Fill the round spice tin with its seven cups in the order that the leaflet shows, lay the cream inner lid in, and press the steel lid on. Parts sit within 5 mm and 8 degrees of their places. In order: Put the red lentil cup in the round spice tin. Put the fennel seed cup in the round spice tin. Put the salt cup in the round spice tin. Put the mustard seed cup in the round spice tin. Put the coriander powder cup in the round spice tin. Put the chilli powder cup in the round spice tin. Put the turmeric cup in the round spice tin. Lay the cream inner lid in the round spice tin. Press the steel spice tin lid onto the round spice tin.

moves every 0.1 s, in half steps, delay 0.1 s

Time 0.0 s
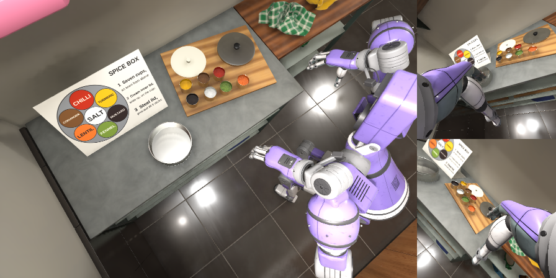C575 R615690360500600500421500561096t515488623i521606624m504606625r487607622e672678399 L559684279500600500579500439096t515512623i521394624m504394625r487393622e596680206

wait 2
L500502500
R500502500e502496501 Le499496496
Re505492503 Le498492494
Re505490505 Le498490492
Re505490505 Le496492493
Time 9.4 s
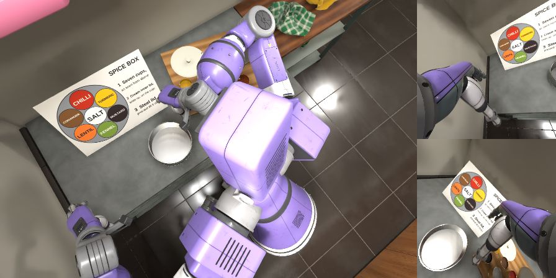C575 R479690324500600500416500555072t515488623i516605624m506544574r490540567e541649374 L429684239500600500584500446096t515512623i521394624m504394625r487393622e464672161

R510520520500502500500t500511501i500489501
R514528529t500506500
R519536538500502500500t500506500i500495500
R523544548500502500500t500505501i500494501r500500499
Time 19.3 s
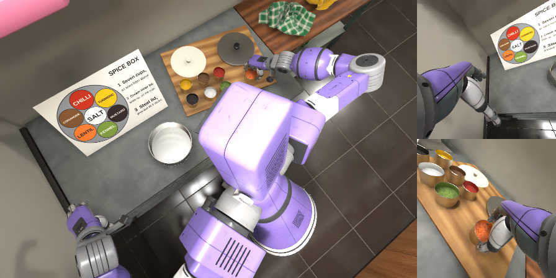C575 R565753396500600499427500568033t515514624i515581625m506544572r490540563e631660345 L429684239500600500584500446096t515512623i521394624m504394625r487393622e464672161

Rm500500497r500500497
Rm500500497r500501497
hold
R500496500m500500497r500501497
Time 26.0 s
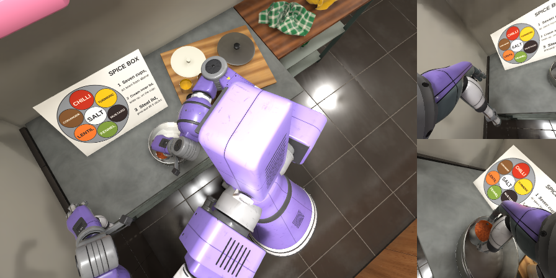C575 R466741298500600500409500542034t515514624i515580625m506545563r490543556e516690358 L429684239500600500584500446096t515512623i521394624m504394625r487393622e464673161

R500512500
R500512500
R500512500
R500512500
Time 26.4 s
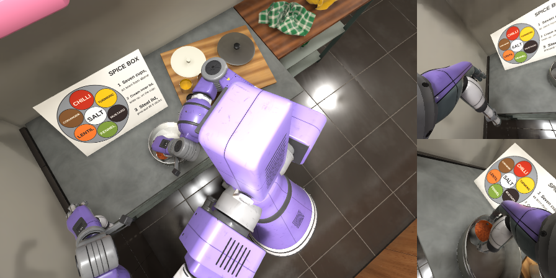C575 R466744298500600500409500542034t515514624i515580625m506545563r490543556e517691358 L429684239500600500584500446096t515512623i521394624m504394625r487393622e464673161

R500512500
R499510498
R499510498
R500512500
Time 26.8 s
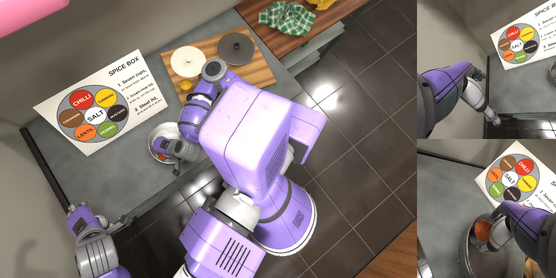C575 R466746298500600500409500542034t515514624i515580625m506545563r490543556e517692358 L429684239500600500584500446096t515512623i521394624m504394625r487393622e464673161

R500512500
R500512500
R500510500
R500512500
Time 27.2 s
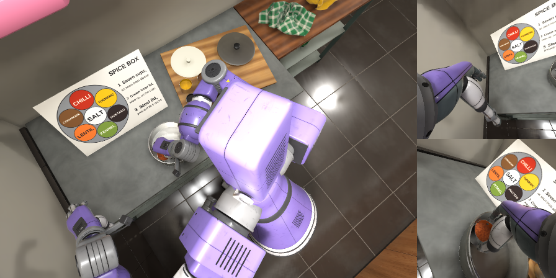C575 R466749298500600500409500542034t515514624i515580625m506545563r490543556e517694357 L429684239500600500584500446096t515512623i521394624m504394625r487393622e464672161

R500512500
R499512498
R499510498
R499512498
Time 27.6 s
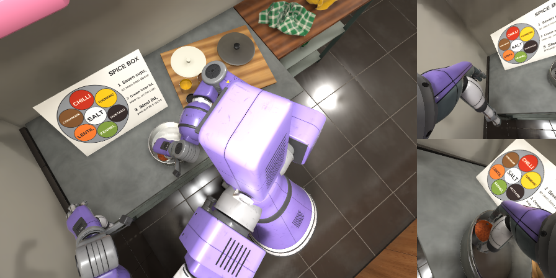C575 R466751298500600500409500542034t515514624i515580625m506545563r490543556e517695357 L429684239500600500584500446096t515512623i521394624m504394625r487393622e464672161

R500510500
R500508500
R498506501
hold
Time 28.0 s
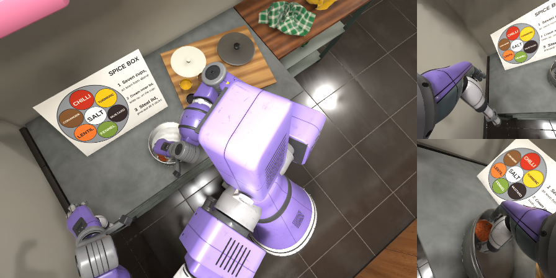C575 R466753298500600500409500542034t515514624i515580625m506545563r490543556e518696357 L429684239500600500584500446096t515512623i521394624m504394625r487393622e464672161

R500502500
hold
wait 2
R499500498
R499502496
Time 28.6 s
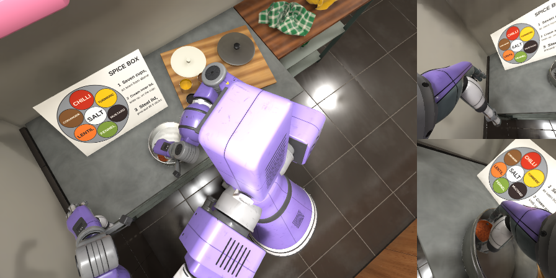C575 R466754298500600500409500542034t515514624i515580625m506545563r490543556e518696357 L429684239500600500584500446096t515512623i521394624m504394625r487393622e464673161

R499504496
hold
R499502498
R499502498
R500504500
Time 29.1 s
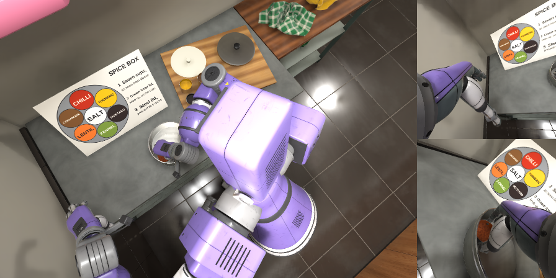C575 R465755297500600500409500542034t515514624i515580625m506545563r490543556e517697356 L429684239500600500584500446096t515512623i521394624m504394625r487393622e464672161

R500504500
hold
R500502500
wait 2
Rt501506500i500494500
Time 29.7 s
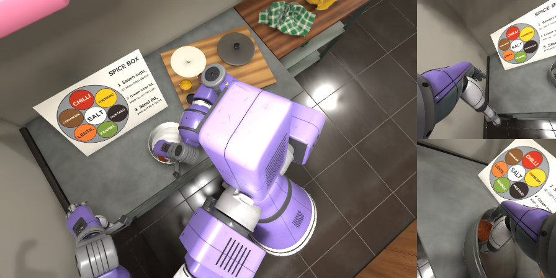C575 R465755297500600500409500542034t515514624i515581625m506545563r490543556e517697356 L429684239500600500584500446096t515512623i521394624m504394625r487393622e464673161

Rt499500500i500499500
Rt500499500i500501500
Rt500498500i500502500
Rt500498500i500502500
Rt500497500i500503500
Rt500495500i500504500m500499504r500498504
Ri500503500m500498507r500497506
Rm500498508r500498507
Rm500500506r500499506
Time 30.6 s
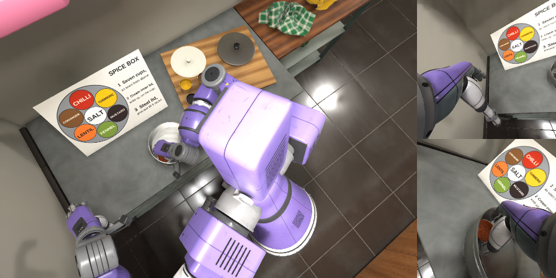C575 R466756297500600500409500542042t514508624i515586625m506544566r490541559e517697356 L429684239500600500584500446096t515512623i521394624m504394625r487393622e464673161

Rm500501504r500500504
Rm500501503r500500503
hold
hold
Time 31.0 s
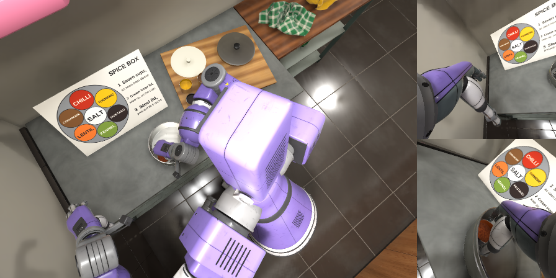C575 R465756297500600500409500542043t515507624i515586625m506544574r490540565e517697356 L429684239500600500584500446096t515512623i521394624m504394625r487393622e464673161

R500494500
R500488500
R500476500
R500464500
R500452500
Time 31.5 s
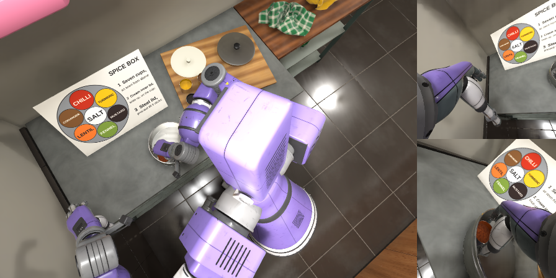C575 R466752297500600500409500542043t515507624i515586625m506544574r490541566e517695357 L429684239500600500584500446096t515512623i521394624m504394625r487393622e464673161

R501444502
R507442519498500501500
R517446539
R528468563498502501500
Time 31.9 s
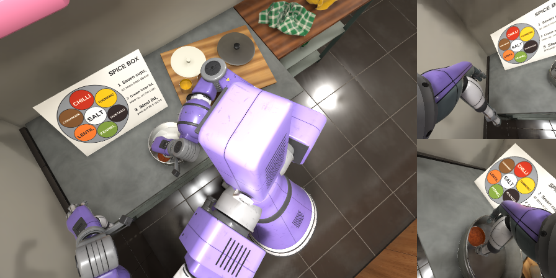C575 R466742298500600500409500542043t515507624i515586625m506544574r490541566e517690359 L429684239500600500584500446096t515512623i521394624m504394625r487393622e464673161

R536488579496502501500
R539500589496502501500
R539500589496502501500
R538500587496504501500
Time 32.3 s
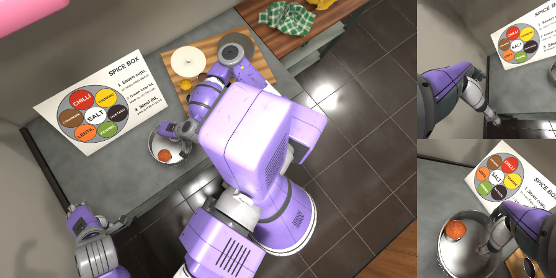C575 R473738314499600498410500543043t515507624i515586625m506544574r490541566e533685371 L429684239500600500584500445096t515512623i521394624m504394625r487393622e464673161

R538498587496504501500
R540500587496502501500
R540502587497502503500
R544502585497502503500
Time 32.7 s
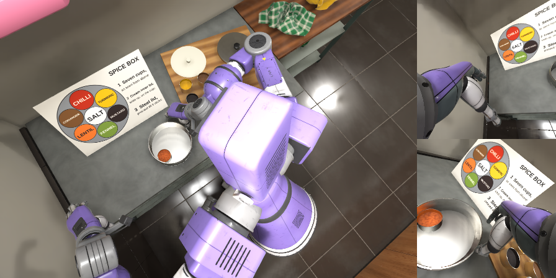C575 R481738332498600495410500544043t515507624i515586625m506544574r490541566e556681378 L429684239500600500584500445096t515512623i521394624m504394625r487393622e464673161

R548500584496502501500
R551500581496502501500
R554500577497504503500
R562500574497504503500
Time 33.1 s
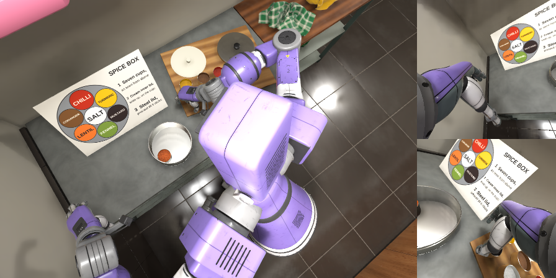C575 R490738349496600492411500546043t515507624i515586625m506544574r490541566e579677379 L429684239500600500584500445096t515512623i521394624m504394625r487393622e464673161

R566500567496502501500
R571502562496502501500
R578502558496502501500
R582502550496502501500
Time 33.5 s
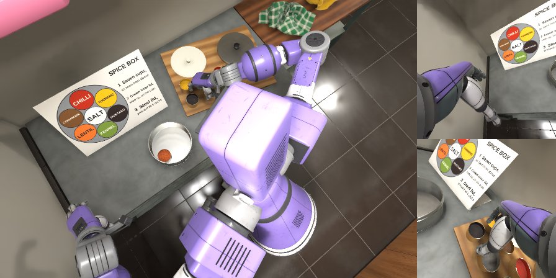C575 R504738364494599490412500547043t515507624i515586625m506544574r490541566e600672372 L429684239500600500584500445096t515512623i521394624m504394625r487393622e464673161

R580502544497504503500e579478449
R579502539497504503500
R575502533496502501500
R568508529
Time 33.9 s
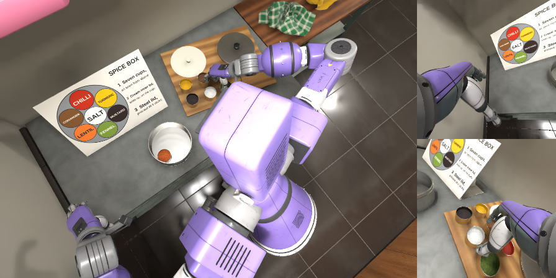C575 R521738373492599487413499549043t515507624i515586625m506544574r490541566e617667362 L429684239500600500584500446096t515512623i521394624m504394625r487393622e464673161

R556514524
R535524515
R516530506
R504528501
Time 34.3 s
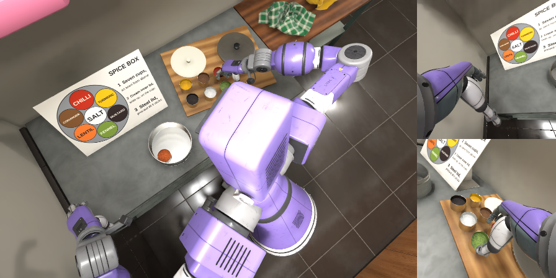C575 R533742378492599486413500549043t515507624i515586625m506544574r490541566e623663356 L429684239500600500584500446096t515512623i521394624m504394625r487393622e464673161

R500518500
R500510500
hold
R500500500
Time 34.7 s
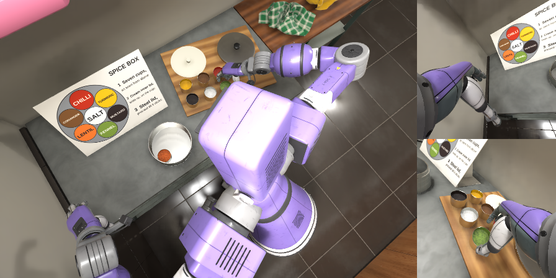C575 R533745378492599486413500549043t515507624i515586625m506544574r490541566e622663357 L429684239500600500584500446096t515512623i521394624m504394625r487393622e464673161

hold
R500500500t500498500i500503500
R500504500
R499508498
R499512498
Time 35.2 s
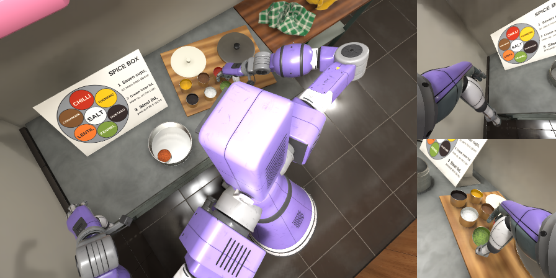C575 R533746378492599486413500549046t514505624i515589625m506544574r490541566e622663357 L429684239500600500584500446096t515512623i521394624m504394625r487393622e464673161

R499512498
R499512498
R500512500
R500512500
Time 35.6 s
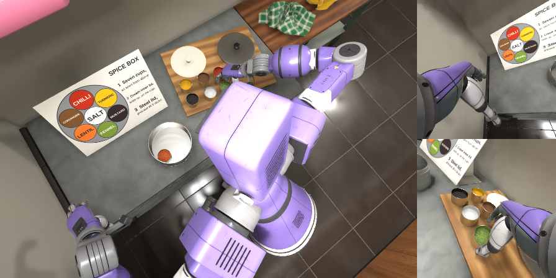C575 R533748378492599486413500549046t514505624i515589625m506544574r490541566e621664358 L429684239500600500584500446096t515512623i521394624m504394625r487393622e464673161

R500512500
R499512498
R500512500
R500512500
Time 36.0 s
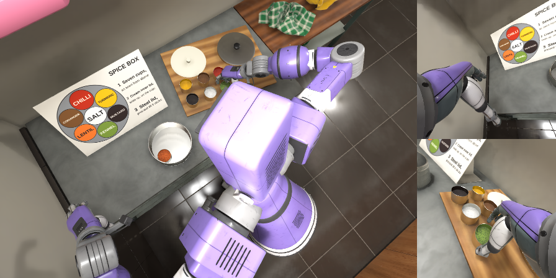C575 R533751378492599486413500549046t514505624i515589625m506544574r490541566e620665359 L429684239500600500584500446096t515512623i521394624m504394625r487393622e464673161

R500510500
R500510500
hold
hold
